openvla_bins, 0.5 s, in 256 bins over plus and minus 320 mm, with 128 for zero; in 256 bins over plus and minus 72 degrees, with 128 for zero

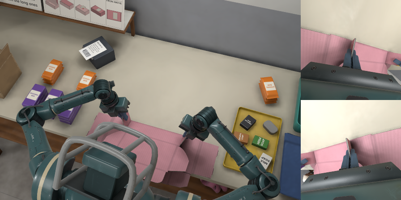R 148 144 1400, -24 39 89, 86 51 1, 2. L -111 74 1456, 35 55 76, 92 -4 -39, 2. Base. Camera 1305, -3 -56 -83

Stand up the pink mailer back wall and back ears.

132 127 129 121 116 146 0 126 126 130 110 133 115 0 128 128 128
